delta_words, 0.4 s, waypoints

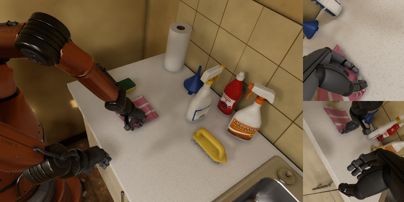R -118 627 307, 0 100 0, 65 0 76, 27, tips 13 19 105, 18 59 105, 3 59 105, -11 59 102. L -1 754 550, -11 99 -7, -84 -13 -53, 9, tips 13 -24 105, 13 -54 105, 5 -37 62, -8 -34 56. Camera 768, 6 73 68, 100 -8 0

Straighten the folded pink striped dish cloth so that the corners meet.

R away 1 open 1t500499500i500501500m500501500r500500500 L left 2 down 4 away 1 tipaway 4 cw 4 tipright 7 open 1t500500500i499497501m500500500r500500499
